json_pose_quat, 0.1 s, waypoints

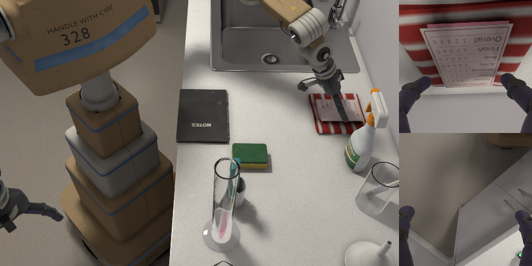R 455 -427 1107, 0 0 -100, 0 100 0, 126, tips 0 -74 146, 0 74 147. L 616 457 957, 36 36 -86, -71 71 0, 90, tips 0 54 146, 0 -53 147. Camera 913 -405 1805, -46 44 -77, 69 72 0
{"right": {"position": [0.455, -0.427, 1.107], "rotation": [0.001, -0.001, -1.000, 0.000], "gripper": 0.126, "thumb": [0.000, -0.074, 0.146], "index": [0.000, 0.074, 0.147]}, "left": {"position": [0.616, 0.457, 0.957], "rotation": [0.247, -0.370, 0.890, 0.102], "gripper": 0.090, "thumb": [0.000, 0.054, 0.146], "index": [0.000, -0.053, 0.147]}}

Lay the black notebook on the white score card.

{"right": {"position": [0.454, -0.426, 1.107], "rotation": [0.000, -0.001, -1.000, 0.000]}, "left": {"position": [0.609, 0.451, 0.969], "rotation": [0.246, -0.364, 0.893, 0.101], "gripper": 0.095, "thumb": [0.000, 0.057, 0.146], "index": [0.000, -0.056, 0.147]}}
